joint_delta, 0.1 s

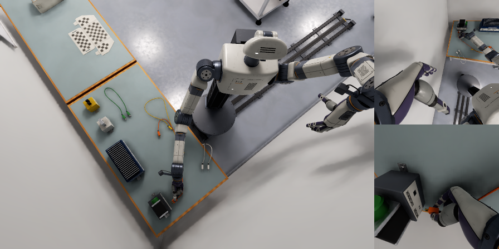R joints 35 19 -8 57 26 -44 173, 777 -370 40, 100 3 -8, -8 -1 -100, 3, tips 14 33 124, 17 57 126, 6 45 63, -10 43 56, -22 42 51. L joints 164 18 -128 53 153 -115 28, 385 154 721, -48 -8 -87, -87 16 46, 96, tips 15 12 123, 21 -106 124, 4 -106 125, -13 -107 122, -28 -104 102. Torso joints 770. Base. Camera 634 -364 1450, -24 4 -97, -2 100 5

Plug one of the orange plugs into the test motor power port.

R502499500497499502499497t502508498i501492497m500500502r500499501l501500501 B500500500
